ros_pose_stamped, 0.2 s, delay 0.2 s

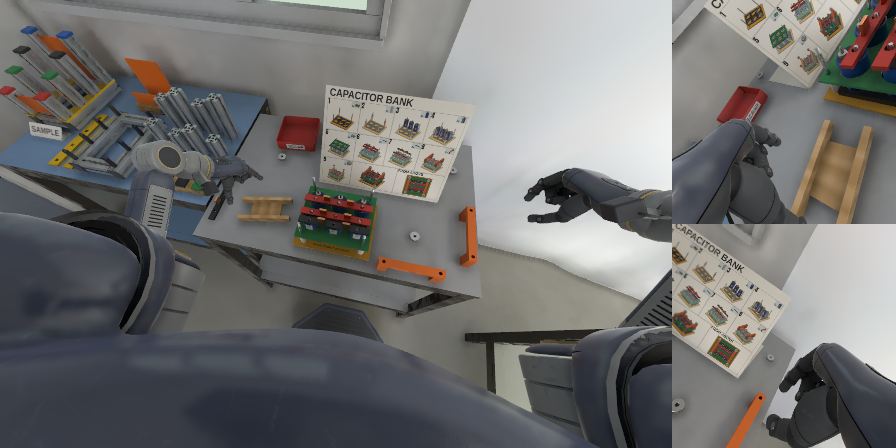R 401 -322 280, 13 16 -98, 98 9 15, 16, tips 14 25 124, 15 69 125, 7 43 74, -10 40 66, -22 40 59. L 426 360 111, 0 0 -100, -88 48 0, 70, tips 15 11 123, 15 -104 124, 6 -43 74, -10 -40 66, -21 -39 60. Base. Head 12 63. Camera 94 13 661, 44 9 -89, 21 -98 0
right_pose: {position: {x: 0.4013, y: -0.3222, z: 0.2795}, orientation: {x: -0.664, y: -0.740, z: -0.105, w: 0.006}}
right_gripper: {position: 0.0159}
right_thumb: {thumb_x: 0.0144, thumb_y: 0.0251, thumb_z: 0.1245}
right_index: {index_x: 0.0149, index_y: 0.0688, index_z: 0.1254}
right_middle: {middle_x: 0.0065, middle_y: 0.0432, middle_z: 0.0736}
right_ring: {ring_x: -0.0101, ring_y: 0.0402, ring_z: 0.0658}
right_little: {little_x: -0.0216, little_y: 0.0396, little_z: 0.0591}
left_pose: {position: {x: 0.4257, y: 0.3597, z: 0.1114}, orientation: {x: -0.509, y: 0.861, z: 0.001, w: 0.002}}
left_gripper: {position: 0.0696}
left_thumb: {thumb_x: 0.0152, thumb_y: 0.0108, thumb_z: 0.1234}
left_index: {index_x: 0.0154, index_y: -0.1041, index_z: 0.1243}
left_middle: {middle_x: 0.0061, middle_y: -0.0434, middle_z: 0.0742}
left_ring: {ring_x: -0.0096, ring_y: -0.0399, ring_z: 0.0663}
left_little: {little_x: -0.0211, little_y: -0.0387, little_z: 0.0599}
base: {forward: 0.0000, left: 0.0000, turn_left: 0.000}
head: {pan: 0.208, tilt: 1.101}

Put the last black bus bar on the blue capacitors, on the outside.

right_pose: {position: {x: 0.4014, y: -0.3222, z: 0.2793}, orientation: {x: -0.665, y: -0.740, z: -0.106, w: 0.007}}
right_thumb: {thumb_x: 0.0138, thumb_y: 0.0255, thumb_z: 0.1243}
right_index: {index_x: 0.0150, index_y: 0.0687, index_z: 0.1256}
right_middle: {middle_x: 0.0065, middle_y: 0.0430, middle_z: 0.0735}
right_ring: {ring_x: -0.0101, ring_y: 0.0401, ring_z: 0.0658}
right_little: {little_x: -0.0210, little_y: 0.0397, little_z: 0.0585}
left_pose: {position: {x: 0.4421, y: 0.4380, z: 0.0828}, orientation: {x: -0.632, y: 0.775, z: 0.000, w: 0.004}}
left_gripper: {position: 0.0692}
left_thumb: {thumb_x: 0.0151, thumb_y: 0.0107, thumb_z: 0.1238}
left_index: {index_x: 0.0155, index_y: -0.1036, index_z: 0.1243}
left_middle: {middle_x: 0.0061, middle_y: -0.0434, middle_z: 0.0743}
left_ring: {ring_x: -0.0096, ring_y: -0.0398, ring_z: 0.0663}
left_little: {little_x: -0.0209, little_y: -0.0391, little_z: 0.0596}
base: {forward: 0.0000, left: 0.0001, turn_left: 0.000}
head: {pan: 0.206, tilt: 1.100}
